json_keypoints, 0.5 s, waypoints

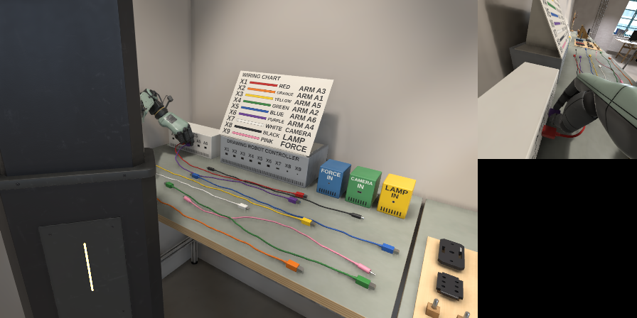R 648 -307 63, 21 -39 -90, -86 -52 2, 0, tips 19 44 148, 21 73 150, 8 54 76, -14 52 67. Base. Camera -678 -115 493, 89 -30 -36, -30 -95 4
{"arm": {"points": [622.9, -260.2, 170.3, 656.9, -301.9, 62.5, 639.4, -312.4, 63.0], "thumb": [18.6, 43.8, 147.8], "index": [21.0, 72.9, 150.2], "middle": [8.4, 53.8, 75.8], "ring": [-13.7, 51.5, 67.3]}, "base": [0.0, 0.0, 0.000]}

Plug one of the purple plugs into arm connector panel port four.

{"arm": {"points": [634.5, -266.3, 168.2, 668.0, -308.9, 60.7, 650.0, -318.8, 61.0], "thumb": [22.6, 72.8, 135.8], "index": [27.0, 41.5, 136.2], "middle": [8.4, 53.8, 75.7], "ring": [-13.7, 51.4, 67.3]}, "base": [0.2, 0.0, -0.001]}
